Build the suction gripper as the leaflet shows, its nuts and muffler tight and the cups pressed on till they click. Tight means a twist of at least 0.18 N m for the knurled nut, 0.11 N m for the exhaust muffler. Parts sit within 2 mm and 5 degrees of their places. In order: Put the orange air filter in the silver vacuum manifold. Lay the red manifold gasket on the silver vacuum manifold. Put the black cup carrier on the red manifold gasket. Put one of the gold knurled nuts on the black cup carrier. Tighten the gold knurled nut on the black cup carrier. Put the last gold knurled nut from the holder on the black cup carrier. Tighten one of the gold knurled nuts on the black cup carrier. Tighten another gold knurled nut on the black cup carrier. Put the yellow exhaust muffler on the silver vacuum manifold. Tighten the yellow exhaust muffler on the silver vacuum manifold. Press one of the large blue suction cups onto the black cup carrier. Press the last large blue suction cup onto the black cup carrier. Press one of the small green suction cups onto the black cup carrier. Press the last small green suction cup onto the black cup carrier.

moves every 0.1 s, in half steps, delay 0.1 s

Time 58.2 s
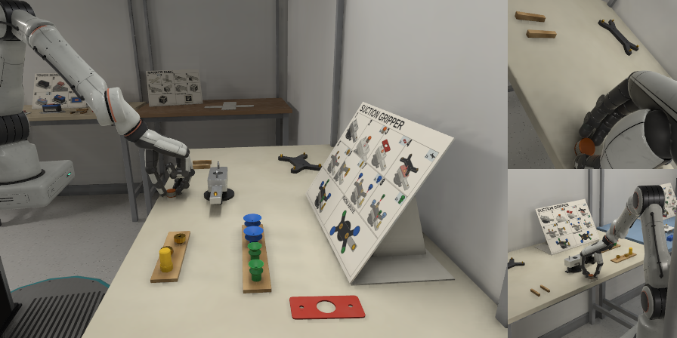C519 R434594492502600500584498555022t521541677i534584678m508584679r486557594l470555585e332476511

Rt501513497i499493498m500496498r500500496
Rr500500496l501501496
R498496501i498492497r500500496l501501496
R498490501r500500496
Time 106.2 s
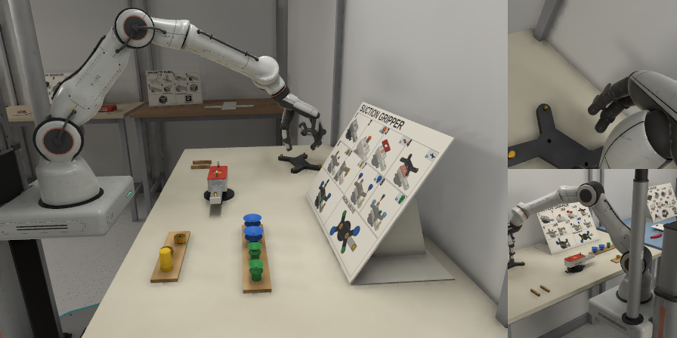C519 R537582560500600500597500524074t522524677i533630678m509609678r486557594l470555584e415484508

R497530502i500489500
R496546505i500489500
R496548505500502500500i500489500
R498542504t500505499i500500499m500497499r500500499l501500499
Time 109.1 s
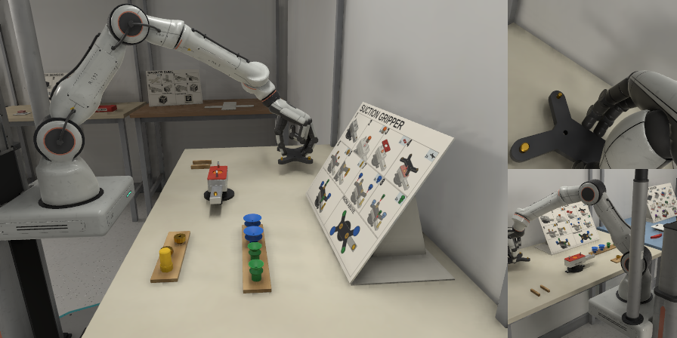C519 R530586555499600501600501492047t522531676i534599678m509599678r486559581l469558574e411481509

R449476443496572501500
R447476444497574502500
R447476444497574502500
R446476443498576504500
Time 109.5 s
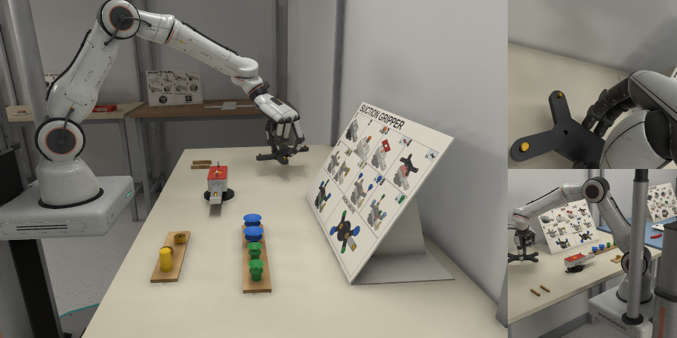C519 R519581543500600502581501442047t522531676i534599678m509599678r486560580l469559572e405478509

R446478443498576504500
R445478441496576505500
R445476441496576505500
R446476440498576504500
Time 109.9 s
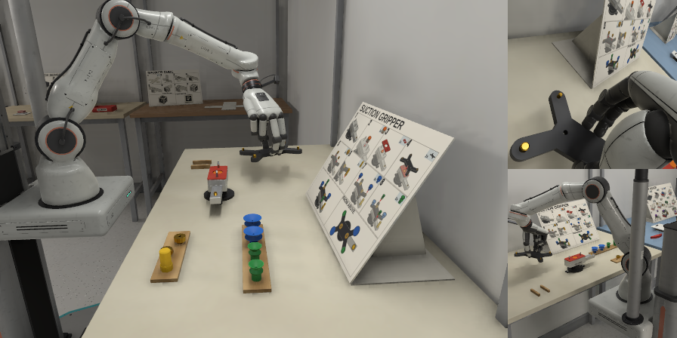C519 R508576531501600502536501407047t522531676i534599678m509599678r486560580l469559572e405478509

R445480441498576504500
R446484443499576506500
R445486441501576504500
R445488441499576503500
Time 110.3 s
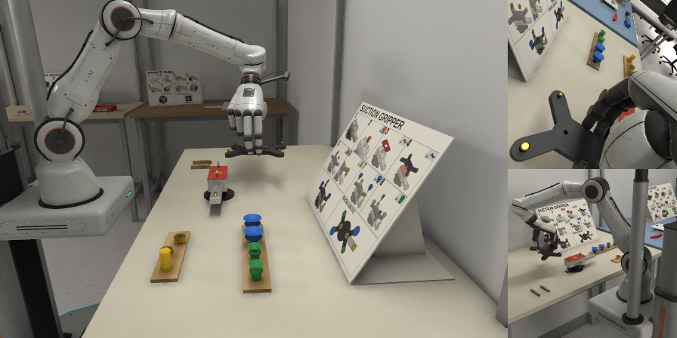C519 R496571518501600501479501402047t522531676i534599678m509599678r486560580l469559572e408479507

R443490442499576503500
R444494444501574504500
R445496441501576504500
R446498440501576504500
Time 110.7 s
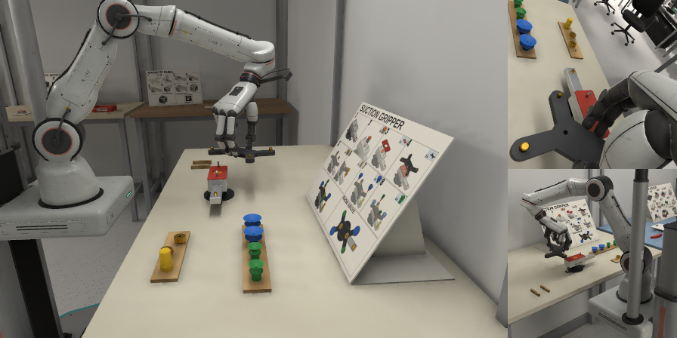C519 R484569506502600501430502429047t522531676i534599678m509599678r486560580l469559572e408477501

R443498439501576504500
R446498447499570503500
R458496456501558502500
R471496469501538502500
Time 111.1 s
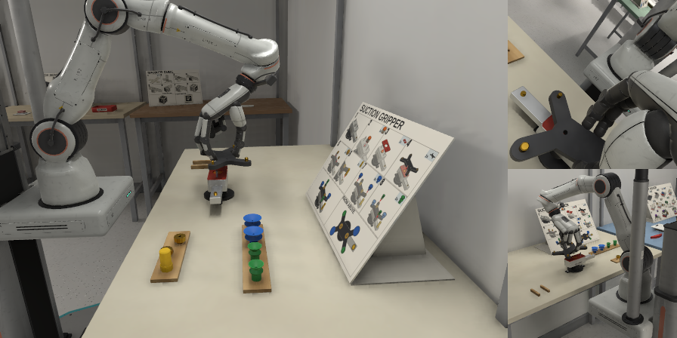C519 R473569494502600500403502477046t522531676i534599678m509599678r486560580l469559572e405475492

R486498487501516502500
hold
hold
hold
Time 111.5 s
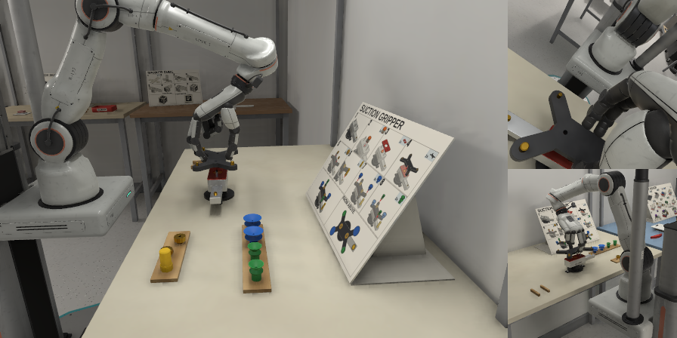C519 R469569490501600500400501495046t522531676i534599678m509599678r486560580l469559572e403473489

R498510497500498500500
R498520497502498499500
R496520498
R497512499
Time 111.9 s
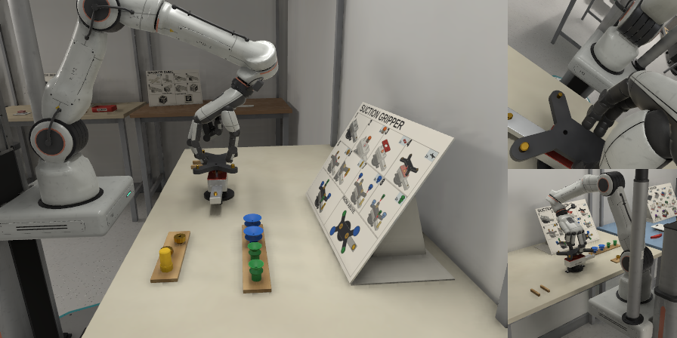C519 R469572490501600501400501494046t522531676i534599678m509599678r486560580l469559572e404474489

hold
hold
R498498497
hold
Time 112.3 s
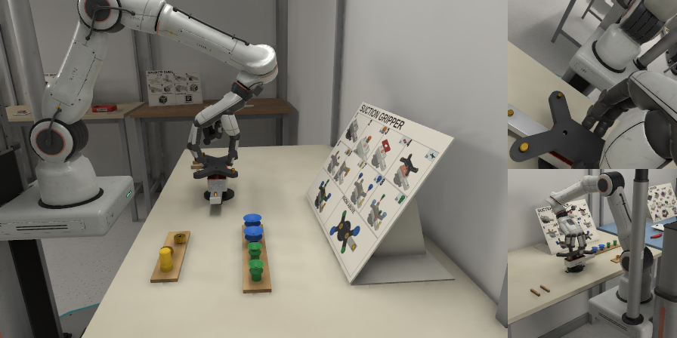C519 R469574490501600501400502494046t522531677i534599678m509599678r486560580l469559572e405474489

R499500498
R499514498
R499526498t501515497i499493499m500493498
R497520499t500505499i500498499m500498499
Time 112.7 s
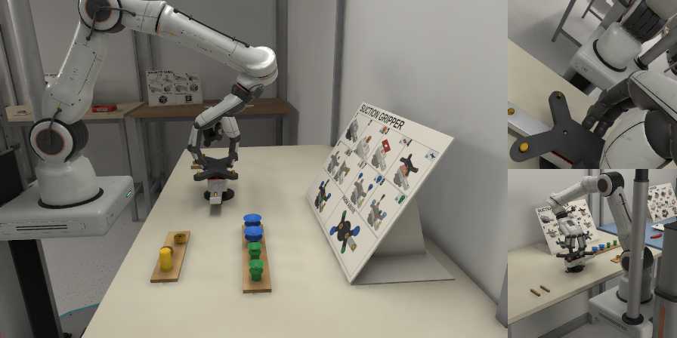C519 R469576490501600501400501494046t522531677i534599678m509599678r486560580l469559572e405474489

Rt500499500i500501500m500501500
Rt500494501i500504500m500504501r500499503l501499503
Rt500490501i500509501m500510501r500498507l501498506
Rr500498507l501498506
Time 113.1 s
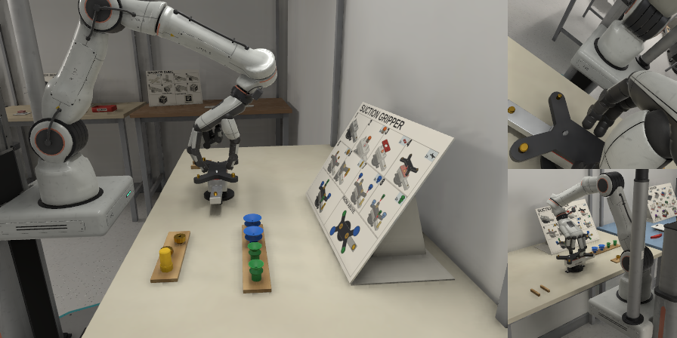C519 R469577490502600501400502494051t521529676i534601678m509601678r486560581l468558573e405474489

Rt500497500i500505500r499499508l501499507
Ri500502500r499500503l500500502
Rr500500503l500500502
Rr500500503l500500502
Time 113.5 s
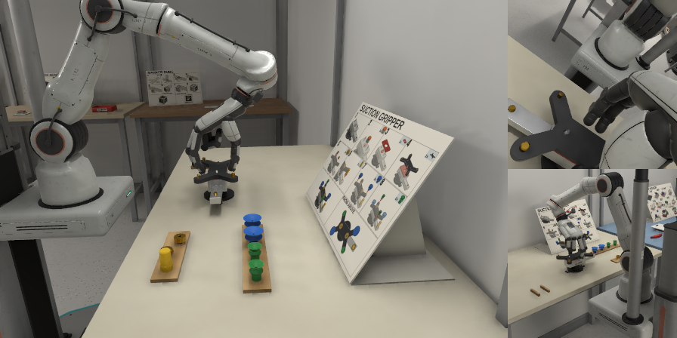C519 R469578490502600501400502494062t522525677i534608678m509608678r486558589l469557580e406475489

R499498498r500499504
Rr500500503l501500502
Rr500499502l501500502
Rl501499501
R497492499l501499501
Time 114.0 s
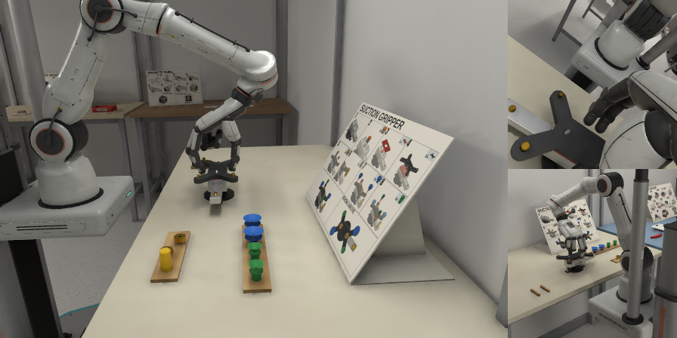C519 R469578490502600501400502494062t521525677i534608678m509608678r486557594l469557583e406475489

R498482497t500501500i500499500m500499500l501499501
R495460486500498500500
R492446467500496500500t500503500i500497500m500497500
R485460433500490500500t500503500i500498500m500498500r500500499
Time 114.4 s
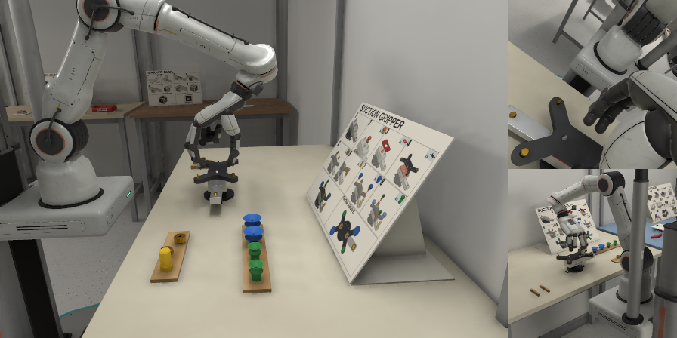C519 R469572488502600501400502493061t522526677i534607678m509608678r486557594l470556584e404474488

R479484400498486501500t500508499i500496499m500496499r500501496l500500497
R475498386498484501500t500503500i500497500m500497500r500501500l500500501
R474504385498484501500t500503500m500497500r500501500l501500500
R475514386497484502500t500499500r500500502l500500502
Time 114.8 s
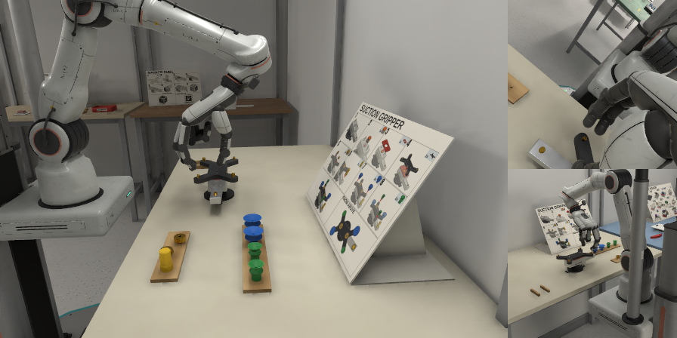C519 R465568467502600502402502482051t522531676i534603678m509603678r486557593l470556584e398471484

R476522385497484502500t500503500i500496500m500495500
R477532389496484501500t500502500i500498500m500498500
R475540391496484501500t500507499i500496499m500497499r500500496l500500497
R477542397496484501500t500502500i500497500m500497500r500499500l501500500
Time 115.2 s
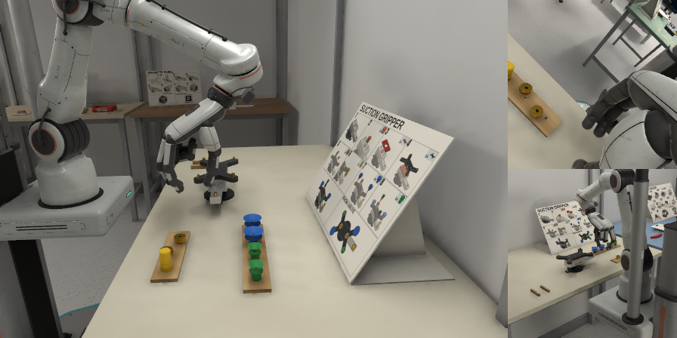C519 R460574443501600502404502471046t522533676i534600678m509600678r486557594l469556585e396470478

R478538401497486499500i500499500m500498500r500500501
R481530423497490499500t500505499i500497499m500496499r500500499l501500499
R484522445496492501500t500501500i500498500m500499500r500500501l500500501
R492510474t500504500i500497500m500498500r500500499l500500499
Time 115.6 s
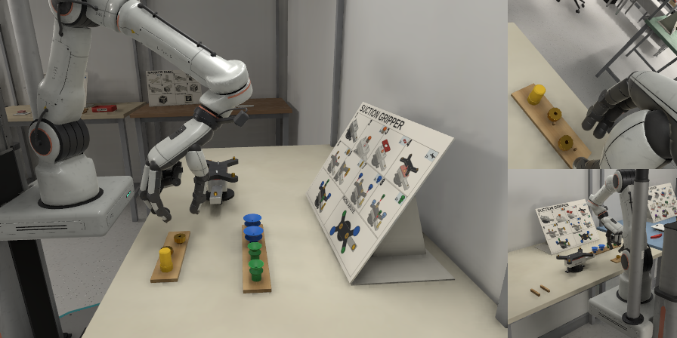C519 R456582424501600502408502462038t522537676i534597677m509596677r486557592l470556583e397471473

Rt499498501i500501501m500500501r500500502l500500502
Rt500502500i500499500m500498500r499500500l501500500
R498500501t500498500i500501500m501500500r500500501l500500501
Rt500499500
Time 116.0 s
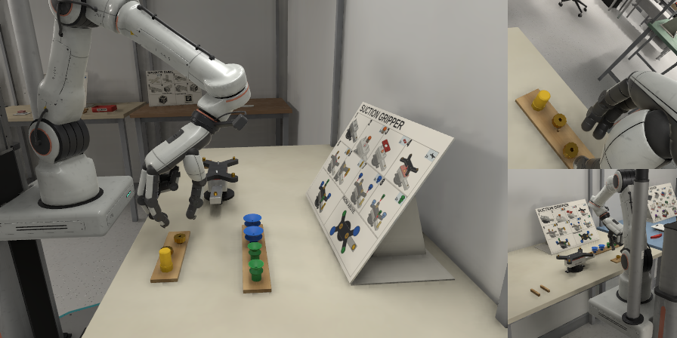C519 R455582421501600500408501461036t522538676i534596678m509595678r486557593l470556584e397471472

Rm500501500
hold
R498500501
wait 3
R504524495
R508548490
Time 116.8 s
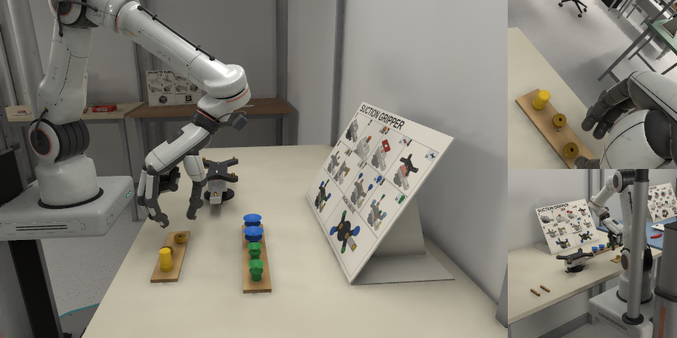C519 R455583421501600500408501461038t521537676i534597678m509596678r486557594l470556585e397471472

R504552492
R499538498
R497520502
R498504501
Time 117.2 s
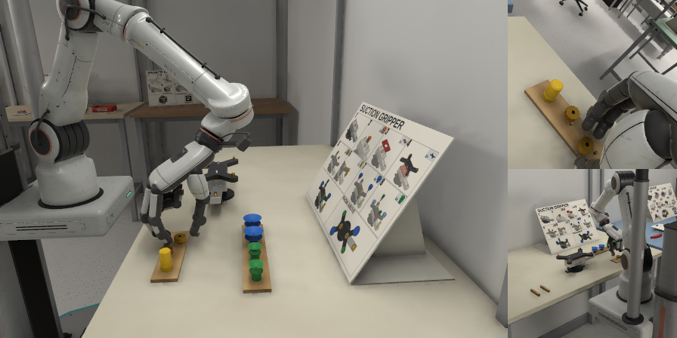C519 R456593420500600500408500461038t521537676i534597678m509596678r486557594l470556585e403474470

hold
Rt500502500i500498500m500498500
Rt500504500i500496500m500496500
Rm500496500
Rt500503500i500496500m500496500
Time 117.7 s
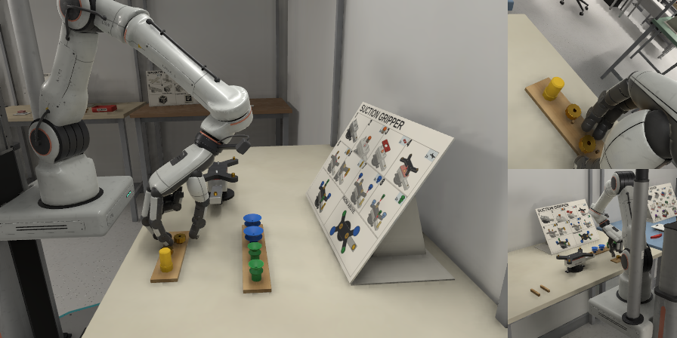C519 R456594420501600500408501461033t522539676i534594678m509593678r486557594l470556585e403474470

Rt500503500i500496500m500496500
Ri500496500m500496500
Rt500503500i500496500m500496500
Rt500503500i500496500m500496500
